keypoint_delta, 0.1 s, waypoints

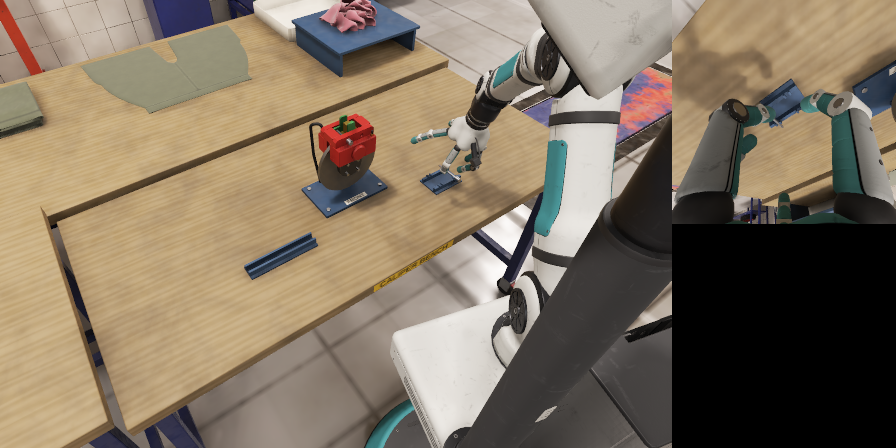R 303 781 939, -16 96 22, -54 -27 80, 158, tips 0 -30 147, 43 -14 146, 69 94 130, -69 95 130, -42 -14 147. Base. Camera 892, -1 74 67, 100 2 0

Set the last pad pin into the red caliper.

R525550519505498498503503498t500500500i499500500m500500500r500500500l501500500 B500500500
